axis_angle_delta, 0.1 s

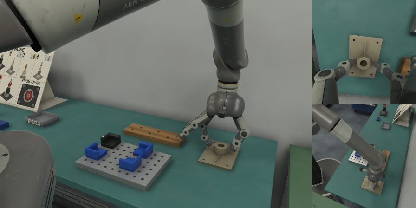R 437 -560 48, 0 0 -100, 62 79 0, 54, tips 0 -40 176, 30 124 157, 0 37 178, -30 125 157. Base. Camera -211 -174 453, 91 -23 -35, -25 -97 1

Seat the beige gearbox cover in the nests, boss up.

position: 0.0 0.0 -0.2; rotation: -0.81 -0.58 0.04 0.2; gripper: 4.5; thumb: 0.0 0.5 0.0; index: 0.0 0.0 0.0; middle: 0.0 -0.5 0.0; ring: 0.0 0.0 0.0
base: 0.0 0.0 0.0
